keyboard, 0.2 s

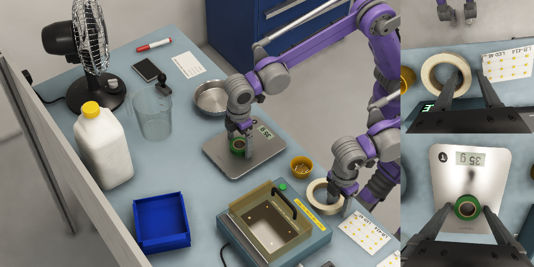R 41 1349 1101, 0 100 0, 55 0 -83, 80. L 305 1367 879, 0 100 0, 56 0 -83, 46. Camera 1383, -4 76 65, 100 6 0

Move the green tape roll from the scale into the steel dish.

R> x40 L> x40
